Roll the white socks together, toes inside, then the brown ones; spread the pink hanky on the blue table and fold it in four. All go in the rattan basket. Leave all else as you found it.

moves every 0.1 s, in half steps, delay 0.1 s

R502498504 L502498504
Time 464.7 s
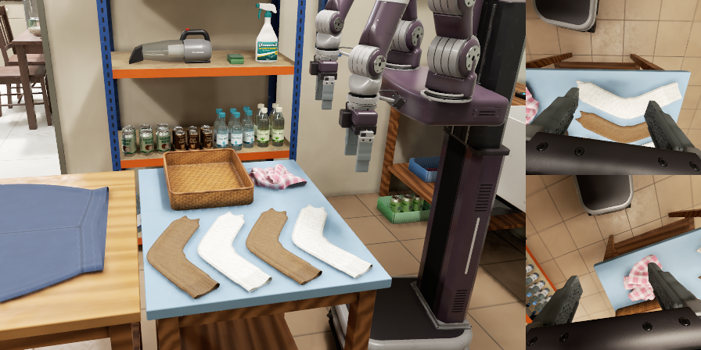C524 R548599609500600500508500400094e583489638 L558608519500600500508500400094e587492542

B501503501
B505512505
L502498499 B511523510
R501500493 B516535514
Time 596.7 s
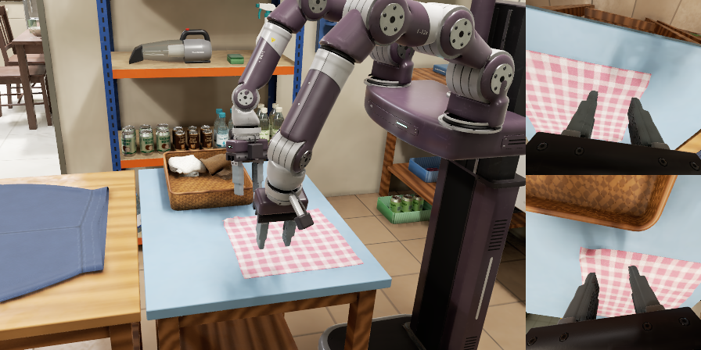C524 R498635525505596474585509552044e528521561 L512635471492596526403499474044e551521472

R574522523508538489500 L573522521496500497500
R552516515505524493500 L550514516
R527506508503512496500 L525506509499500498500
R509502504
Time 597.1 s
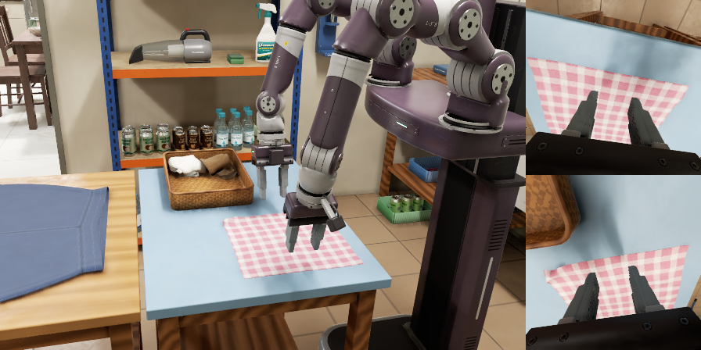C524 R512640530506597477596501527044e532519559 L526639475493597523403499475044e553519472

hold
hold
hold
R503500501 L501500502
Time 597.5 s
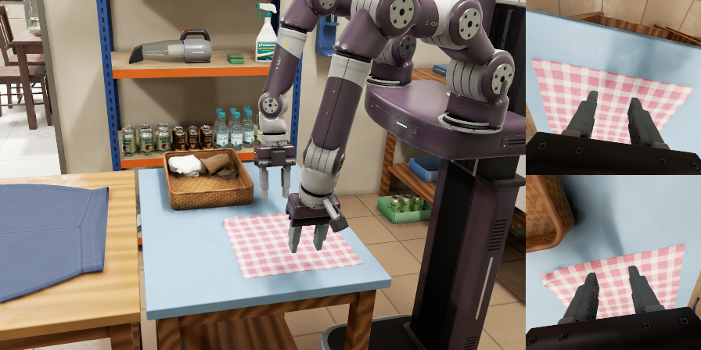C524 R513640530506597478597500525044e532519559 L527640475493597523403500475044e553519472

R498506496 L500506500
R491520487 L491520496
R484532479497498499500 L484534493499498498500
R484538479 L484540493
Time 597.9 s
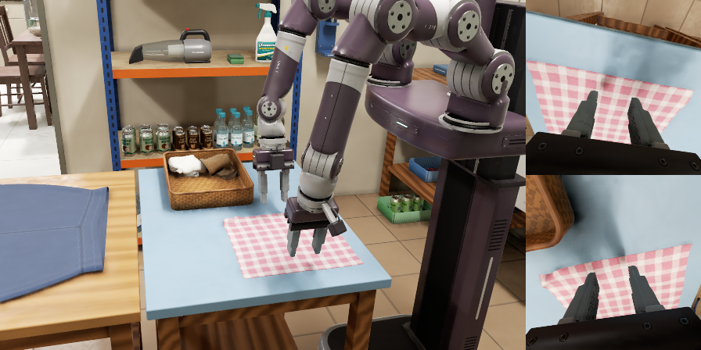C524 R512643528506597478597500526044e532521558 L526643474494597523403500474044e553521472

R489536488 L491536496
R495524496 L498524501
R500512500 L501510502
L501502502
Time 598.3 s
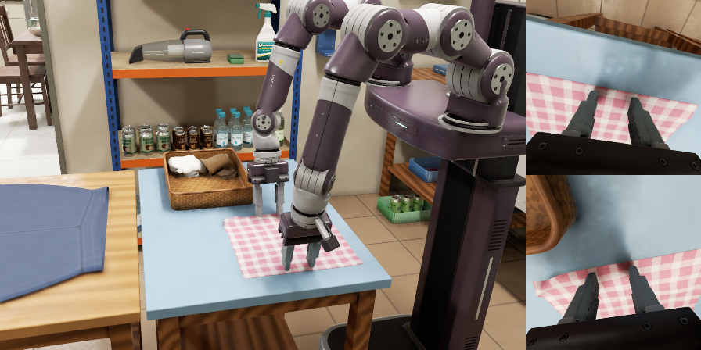C524 R509650526507597477596500526044e529529556 L524650473494597523404501474044e550528471

hold
hold
L503498501500500500497
hold
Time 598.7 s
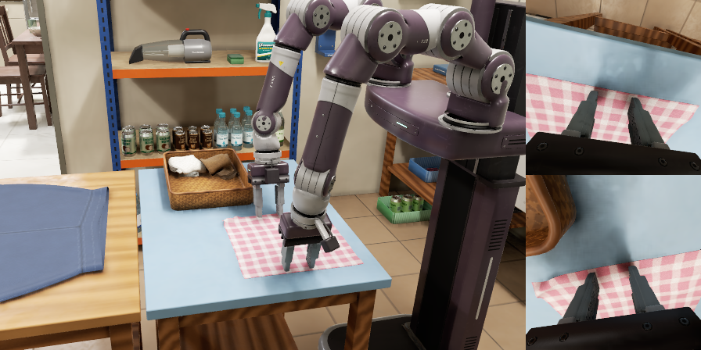C524 R509650526506597477596500526044e529530556 L524650473494597523404500474044e550529471

R501500502 L501500502
R501504502 L502502504
R501506502 L502504504
R501504502
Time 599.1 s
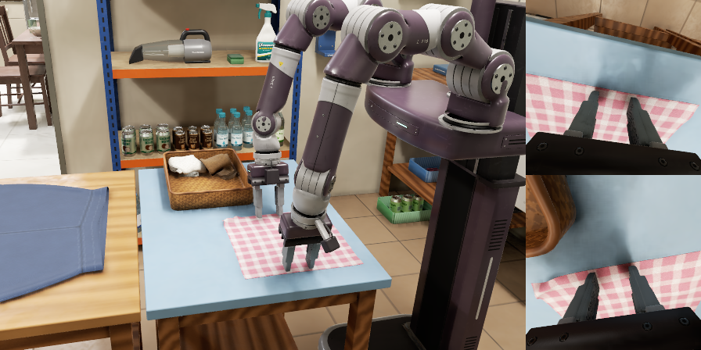C524 R509651526506597477596500526044e529530556 L524650473494597523404500474041e550529471

R503506501 L501504502500500500503
R503506501500500500490 L502504504500500500490
R503504501500500500490 L502506504500500500490
R502504499500500500490 L500504504500500500490
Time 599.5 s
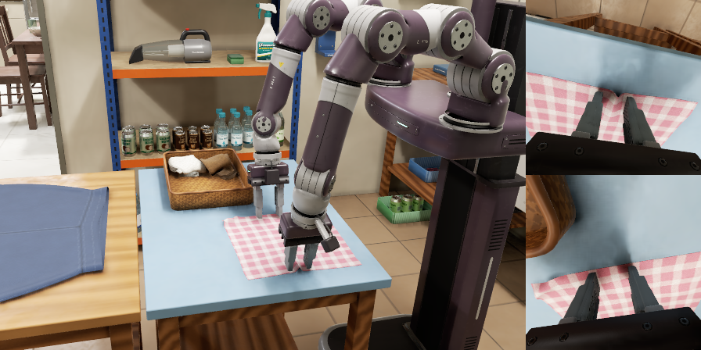C524 R509651526506597477596500526034e529531556 L524650473494597523404500474032e549529471

R502504499500500500490 L501504506500500500490
R504506498500500500490 L501504506501500502490
R504504498498500501490 L501504506501500502490
R504504498498500501490 L501504506500500500490
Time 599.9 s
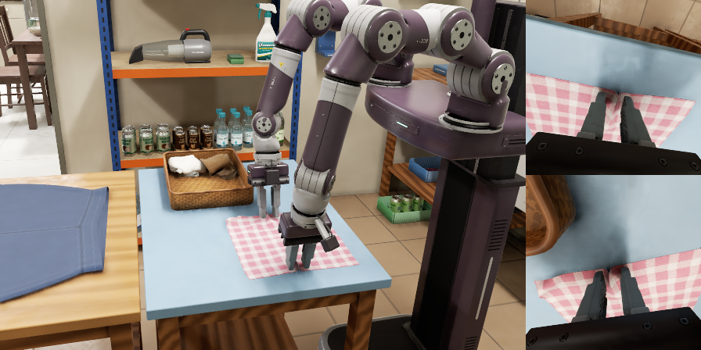C524 R509651525506597477596500526014e529531555 L524650474493597522404500474024e549529471

R504504498499500498493 L501504506502500499490
R502504499499500498493 L502504504502500499493
L502504504500500500493
R503504501
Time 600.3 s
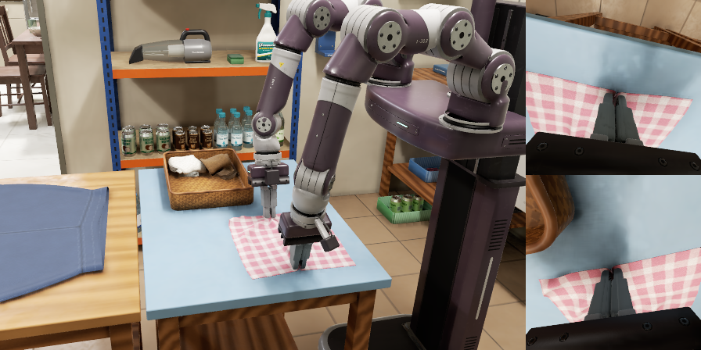C524 R510651525506597476596500526005e529531555 L524650474494597523404500474006e549529471

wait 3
R503500501 L502502504
R501492502500498500500 L504492503
R498462501500494500495 L506464503503496501500
R495428498500490500500 L509432504503490501495
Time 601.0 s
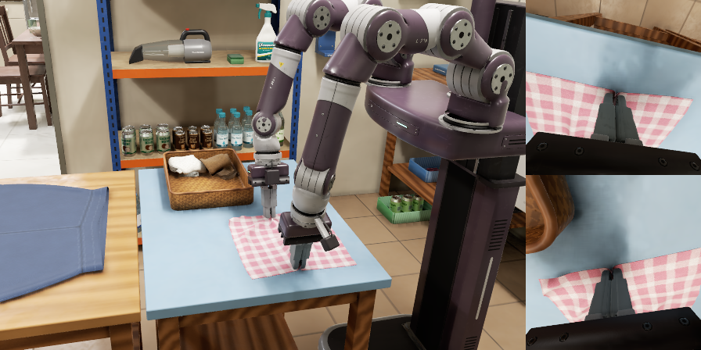C524 R510651525507597476596500527004e529530555 L524650474494597522404500474005e549528472

R490410494501484502500 L516414507501484502500
R485412485499478503500 L518414508501478502500
R474426469497464504500 L524430510502464504500
R465442453497452506500 L529446511500452504500
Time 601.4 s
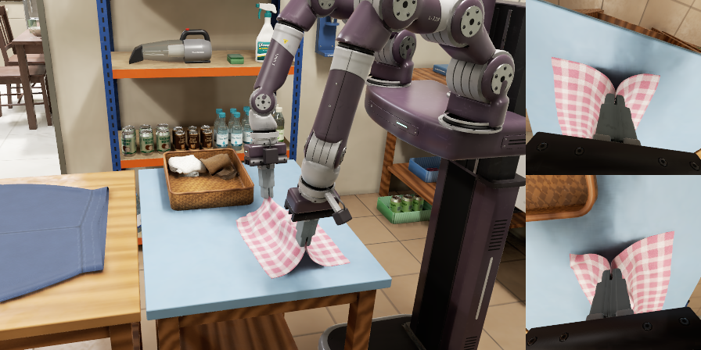C524 R507635523508597477593501537002e532518557 L526634475490597522407499463002e556514474

R460454444496446509500 L535454510498446505500
R459456442494446510500 L538456511498446505500
R459454442494444510500 L541456512498444505500
R462456443494444510500 L539456513498444505500
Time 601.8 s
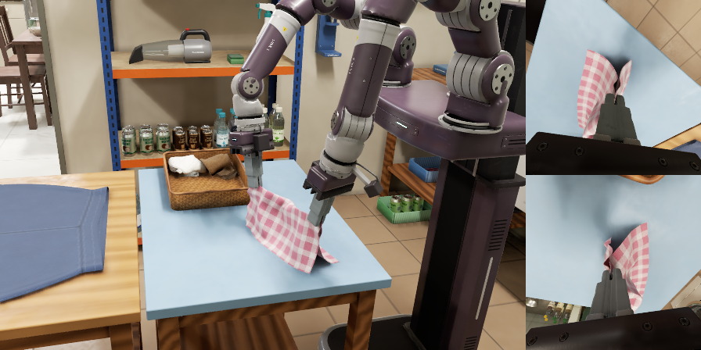C524 R499624512511597478573507568002e532518555 L532624476478596516427495432002e566503478

R467462443492446511500 L534462516496446505500
R474472444491448512500 L528472521493446504500
R484486442490448515500 L521486530490446503500
R495496441488450516500 L516496537488446502500
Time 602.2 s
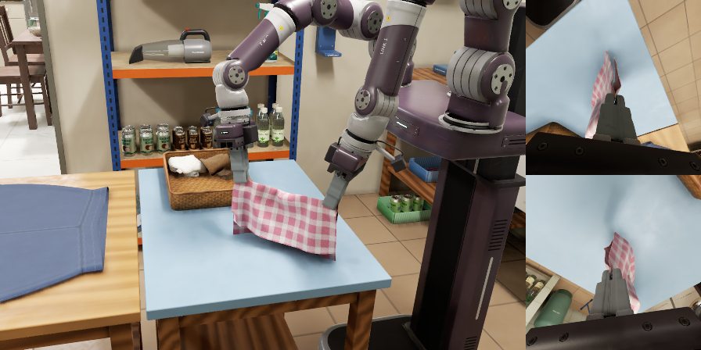C524 R492616500513597479541514590002e531525550 L539616479471596502459490409002e579497488

R501502447488456516500 L514502538488452500500
R503502451487460514500 L512504534489456501500e514514542
R501504452487460514500 L509504534489458501500
R502508449487456514500 L505506538488452502500
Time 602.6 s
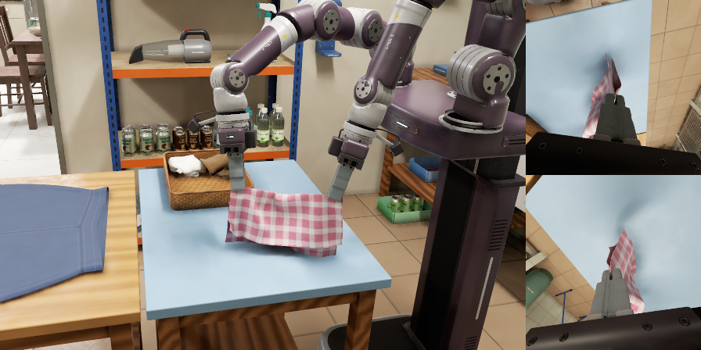C524 R492616488510596476507524597002e532532545 L542617486473595483493481402002e589500501

R499520464489460513500 L507520546489456501500e467518543
R494542494491472509500 L503542551492470502500e449532544
R490560528491484505500e493520504 L494562560496484502500e443550545
R486572558492494502500e489502513 L486572569e452564549
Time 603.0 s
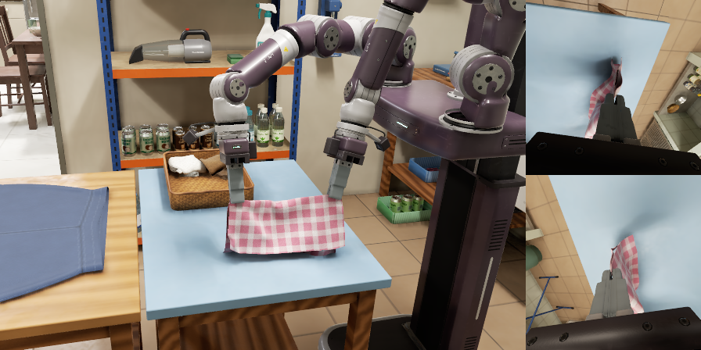C524 R491621481510595472478530593002e532541543 L543621494479592468521473406002e582504510

R481572574493500499500 L482572579
R481574581492502498500 L481574581
R481570581490500499500 L481570581
R482566580487500498500 L481568581
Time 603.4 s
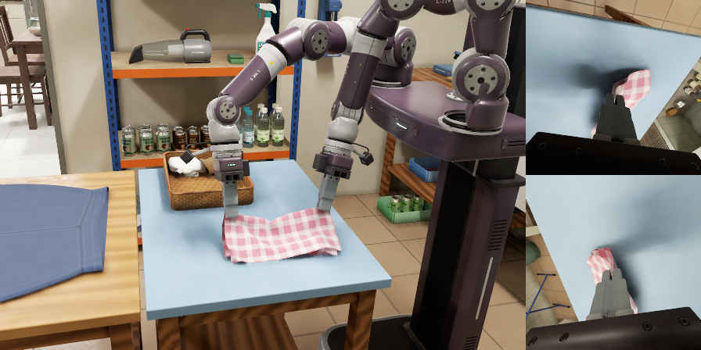C524 R487636494511594467476535591002e527543549 L540636509479592466524471407002e572518521

R486552569487500498510 L484554570503500501510
R492532548490500499508 L488534548503500501508
R497510527495500498510 L493512529503502501510
R499494514 L497494515
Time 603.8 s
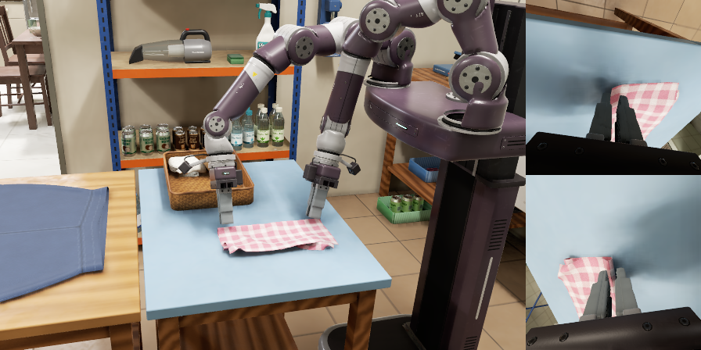C524 R484648508512590459477543587010e521548558 L536648523480592466525471408010e568529532

R499474514500500500524 L497474515503500501520
R496448523 L495448523
R496440525 L496442525
R498456517 L496458518
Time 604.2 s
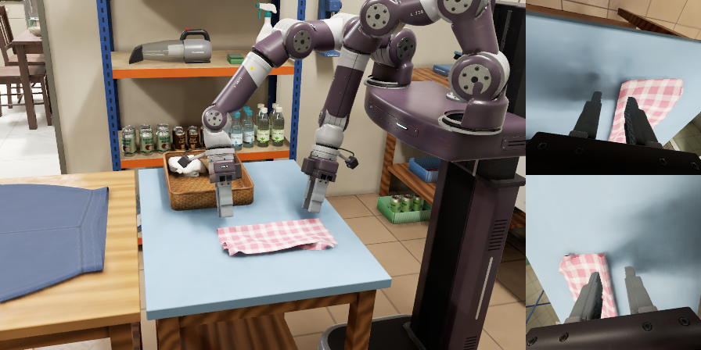C524 R483643512513590458477544587034e521543561 L535643527479592467524472407035e568525533

R502478508 L499480507
hold
R502498499500500500503
L502498499
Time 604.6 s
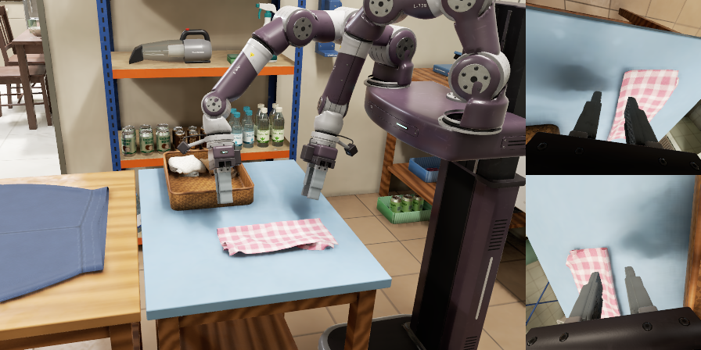C524 R482637515513590458477544587034e521538562 L535637529479592467524472407035e569520534

hold
hold
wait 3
R502498499 L501500497
R501498497
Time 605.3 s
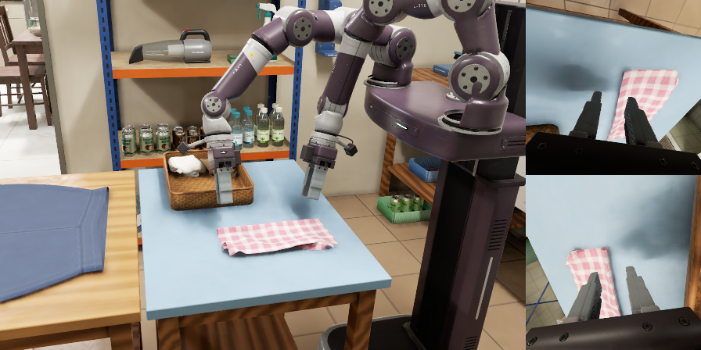C524 R482637514513590458477544587037e521538562 L534637529479592467524472407035e569520534

hold
hold
hold
L504498500504496498500
L504500500508486498500
